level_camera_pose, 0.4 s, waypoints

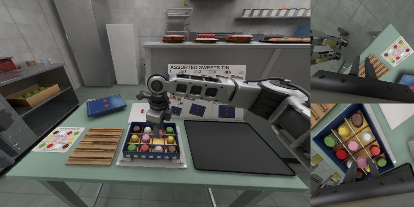R 13 330 312, 1 100 0, 38 0 93, 33. L -336 237 146, 0 100 0, -44 0 90, 16. Base. Camera 1268, 0 54 84, 100 0 0
R503583328501600500538500593033 L416559286500600500456500590016 B500500500

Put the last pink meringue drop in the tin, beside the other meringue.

R503585328500600500538500592031
